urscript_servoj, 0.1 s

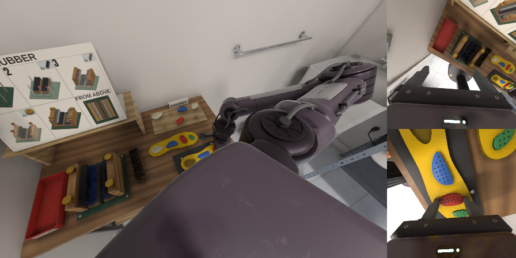R joints 83 107 -120 136 -61 -24 62, 207 -363 833, 0 -1 -100, 76 -65 1, 61. L joints 147 22 -139 80 -84 53 127, 523 232 1221, 0 0 -100, 0 -100 0, 110. Torso joints 746. Base. Head -49 54. Camera 102 -56 1447, 38 -44 -82, -75 -66 0
servoj([1.4547, 1.8736, -2.1011, 2.3715, -1.0642, -0.4262, 1.0821]) # right
rq_move(115) # right
servoj([2.5724, 0.3900, -2.4279, 1.3971, -1.4678, 0.9297, 2.2138]) # left
rq_move(0) # left
set_torso([0.746])
set_base([0.000, 0.000, 0.0000])
set_head([-0.8507, 0.9508])

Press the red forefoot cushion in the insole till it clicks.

servoj([1.4551, 1.8739, -2.0995, 2.3719, -1.0658, -0.4249, 1.0832]) # right
rq_move(119) # right
set_base([0.000, 0.000, -0.0002])
